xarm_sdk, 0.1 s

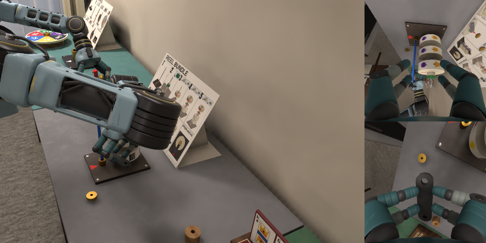R 310 -180 155, -24 -5 -97, 95 19 -25, 19, tips 19 -17 107, 19 18 109, -19 18 109, -19 -17 108. L 432 113 244, -12 -67 -73, 99 -17 0, 56, tips 18 36 131, 19 -36 131, -19 -35 131, -19 35 131. Base. Camera -70 -842 768, 59 61 -53, 74 -67 5
right.set_servo_cartesian([309.6, -179.8, 155.0, -165.7, 0.4, 101.2])
right.set_gripper_position(147)
right.move_thumb(18.6, -17.2, 107.4)
right.move_index(18.6, 18.3, 108.9)
right.move_middle(-18.6, 18.3, 108.9)
right.move_ring(-18.6, -17.2, 107.6)
left.set_servo_cartesian([431.7, 113.2, 244.1, -179.8, 43.0, 80.2])
left.set_gripper_position(424)
left.move_thumb(18.3, 35.8, 130.9)
left.move_index(18.6, -36.2, 130.6)
left.move_middle(-18.6, -35.5, 130.7)
left.move_ring(-18.6, 35.4, 130.7)
base.move(0.0, 0.0, 0.0)

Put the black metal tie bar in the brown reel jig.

right.set_servo_cartesian([320.5, -172.7, 195.6, -165.0, 0.2, 110.7])
right.set_gripper_position(30)
right.move_thumb(18.6, -13.7, 105.0)
right.move_index(18.6, 14.4, 107.6)
right.move_middle(-18.6, 14.3, 106.9)
right.move_ring(-18.6, -12.7, 104.3)
left.set_servo_cartesian([431.6, 113.2, 243.9, -179.9, 43.0, 80.2])
left.set_gripper_position(426)
left.move_thumb(18.3, 35.9, 130.9)
left.move_index(18.6, -36.2, 130.5)
left.move_middle(-18.6, -35.7, 130.8)
left.move_ring(-18.6, 35.6, 130.8)
base.move(0.0, -0.1, 0.0)
